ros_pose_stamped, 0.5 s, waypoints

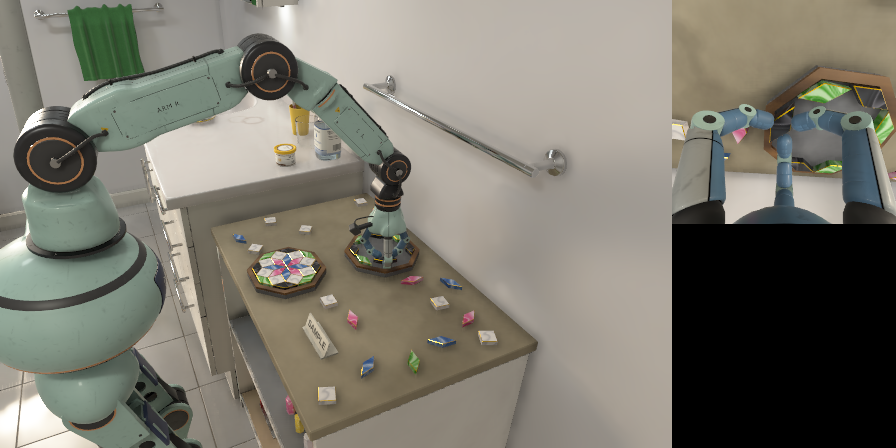R 610 -57 36, 0 -1 -100, 43 90 -1, 22, tips 0 -21 132, 15 9 132, -15 9 132. Base. Camera 73 -918 732, 37 78 -51, 90 -43 -1
pose: {position: {x: 0.6098, y: -0.0572, z: 0.0362}, orientation: {x: -0.218, y: -0.976, z: 0.003, w: 0.001}}
gripper: {position: 0.0216}
thumb: {thumb_x: 0.0000, thumb_y: -0.0209, thumb_z: 0.1323}
index: {index_x: 0.0149, index_y: 0.0092, index_z: 0.1315}
middle: {middle_x: -0.0153, middle_y: 0.0094, middle_z: 0.1320}
base: {forward: 0.0000, left: 0.0000, turn_left: 0.000}

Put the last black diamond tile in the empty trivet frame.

pose: {position: {x: 0.6114, y: -0.0502, z: 0.0326}, orientation: {x: -0.220, y: -0.976, z: 0.001, w: 0.001}}
gripper: {position: 0.0072}
thumb: {thumb_x: 0.0000, thumb_y: -0.0153, thumb_z: 0.1294}
index: {index_x: 0.0130, index_y: 0.0043, index_z: 0.1287}
middle: {middle_x: -0.0132, middle_y: 0.0037, middle_z: 0.1290}
base: {forward: -0.0001, left: 0.0000, turn_left: 0.000}
